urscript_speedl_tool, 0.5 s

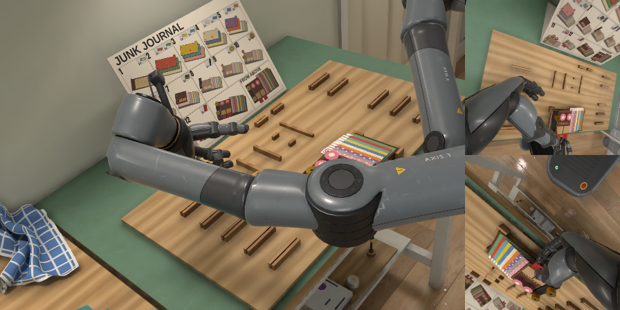R 197 724 824, -76 13 63, 11 99 -7, 11, tips 17 34 123, 25 61 124, 6 61 124, -13 41 67. L -85 595 803, 88 34 32, 43 -86 -28, 83, tips 17 3 123, 28 -96 125, 6 -97 125, -13 -40 67. Base. Camera 1581, -9 61 79, 99 14 0

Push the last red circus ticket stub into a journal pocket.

speedl(in_tool([-0.020, 0.000, -0.010, 0.00, 0.00, 0.00]), a=5) # right
rq_move(227) # right
set_thumb([0.000, 0.000, 0.000]) # right
set_index([0.000, 0.000, 0.000]) # right
set_middle([0.000, 0.000, 0.000]) # right
set_ring([0.000, 0.000, 0.000]) # right
speedl(in_tool([0.000, 0.000, 0.000, 0.00, 0.00, 0.00]), a=5) # left
rq_move(36) # left
set_thumb([0.000, 0.000, 0.000]) # left
set_index([0.000, 0.000, 0.000]) # left
set_middle([0.000, 0.000, 0.000]) # left
set_ring([0.000, 0.000, 0.000]) # left
set_base([0.000, 0.000, 0.000])
